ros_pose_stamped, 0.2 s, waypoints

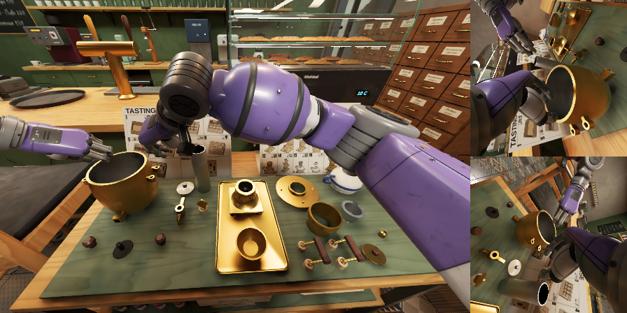R 545 103 244, 48 -11 -87, 22 98 -1, 31, tips 15 24 124, 24 70 125, 6 70 125, -10 40 67. L 589 322 212, 57 2 -82, -4 100 -1, 31, tips 15 -24 125, 24 -70 126, 6 -69 126, -10 -40 67. Base. Head -8 37. Camera 195 -11 479, 79 -11 -60, -14 -99 0
right_pose: {position: {x: 0.5449, y: 0.1030, z: 0.2436}, orientation: {x: 0.106, y: 0.961, z: -0.031, w: 0.252}}
right_gripper: {position: 0.0311}
right_thumb: {thumb_x: 0.0152, thumb_y: 0.0237, thumb_z: 0.1241}
right_index: {index_x: 0.0236, index_y: 0.0700, index_z: 0.1252}
right_middle: {middle_x: 0.0064, middle_y: 0.0695, middle_z: 0.1252}
right_ring: {ring_x: -0.0100, ring_y: 0.0402, ring_z: 0.0665}
left_pose: {position: {x: 0.5892, y: 0.3216, z: 0.2119}, orientation: {x: -0.020, y: 0.954, z: 0.002, w: 0.298}}
left_gripper: {position: 0.0307}
left_thumb: {thumb_x: 0.0150, thumb_y: -0.0239, thumb_z: 0.1246}
left_index: {index_x: 0.0235, index_y: -0.0699, index_z: 0.1257}
left_middle: {middle_x: 0.0059, middle_y: -0.0694, middle_z: 0.1255}
left_ring: {ring_x: -0.0101, ring_y: -0.0401, ring_z: 0.0666}
base: {forward: 0.0000, left: 0.0000, turn_left: 0.000}
head: {pan: -0.139, tilt: 0.647}

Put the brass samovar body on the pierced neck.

right_pose: {position: {x: 0.5638, y: 0.1575, z: 0.2403}, orientation: {x: 0.098, y: 0.960, z: -0.025, w: 0.261}}
right_gripper: {position: 0.0315}
right_thumb: {thumb_x: 0.0148, thumb_y: 0.0232, thumb_z: 0.1246}
right_index: {index_x: 0.0237, index_y: 0.0696, index_z: 0.1253}
right_middle: {middle_x: 0.0064, middle_y: 0.0697, middle_z: 0.1253}
right_ring: {ring_x: -0.0100, ring_y: 0.0404, ring_z: 0.0669}
left_pose: {position: {x: 0.5945, y: 0.3532, z: 0.2084}, orientation: {x: 0.040, y: 0.945, z: -0.012, w: 0.323}}
left_gripper: {position: 0.0310}
left_thumb: {thumb_x: 0.0151, thumb_y: -0.0237, thumb_z: 0.1246}
left_index: {index_x: 0.0236, index_y: -0.0700, index_z: 0.1258}
left_middle: {middle_x: 0.0058, middle_y: -0.0696, middle_z: 0.1256}
left_ring: {ring_x: -0.0101, ring_y: -0.0401, ring_z: 0.0667}
base: {forward: -0.0006, left: 0.0000, turn_left: 0.000}
head: {pan: -0.137, tilt: 0.644}
